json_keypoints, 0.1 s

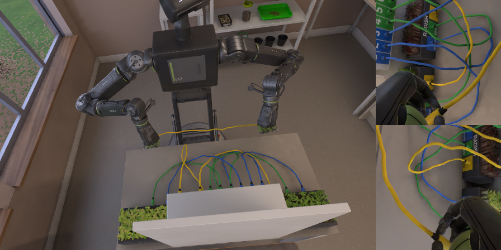R 337 -229 166, 5 -43 -90, 61 73 -32, 1, tips 18 35 105, 19 57 108, 6 45 63, -10 43 56, -22 42 51. L 341 341 193, 15 42 -90, -74 65 18, 1, tips 18 -35 105, 18 -57 108, 6 -45 63, -10 -43 56, -22 -42 50. Base. Camera 830 13 1035, -55 -4 -83, 7 99 -10
{"right": {"points": [330.5, -177.2, 274.2, 330.3, -237.0, 169.6, 343.0, -221.7, 163.0], "thumb": [17.8, 34.7, 105.5], "index": [19.3, 56.8, 107.9], "middle": [6.5, 44.6, 62.8], "ring": [-10.4, 43.5, 56.2], "little": [-21.8, 41.8, 50.8]}, "left": {"points": [323.0, 291.6, 300.8, 332.9, 348.4, 195.0, 348.6, 334.5, 191.2], "thumb": [17.7, -34.7, 105.4], "index": [18.4, -56.8, 108.0], "middle": [6.4, -45.1, 62.9], "ring": [-10.1, -43.3, 55.7], "little": [-21.9, -41.8, 50.4]}, "base": [0.0, 0.0, 0.000]}

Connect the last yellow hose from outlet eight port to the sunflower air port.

{"right": {"points": [334.3, -186.0, 283.2, 342.6, -241.7, 176.7, 353.7, -226.0, 171.2], "thumb": [19.8, 50.9, 96.3], "index": [22.0, 39.0, 95.8], "middle": [6.5, 44.6, 62.7], "ring": [-10.2, 42.9, 55.9], "little": [-21.4, 41.8, 50.6]}, "left": {"points": [330.8, 266.8, 318.4, 347.5, 321.7, 212.5, 360.9, 307.2, 209.0], "thumb": [19.7, -51.0, 96.1], "index": [22.5, -40.1, 97.2], "middle": [6.4, -44.3, 62.6], "ring": [-10.4, -42.7, 55.9], "little": [-21.4, -41.8, 50.3]}, "base": [-0.1, 0.0, 0.000]}
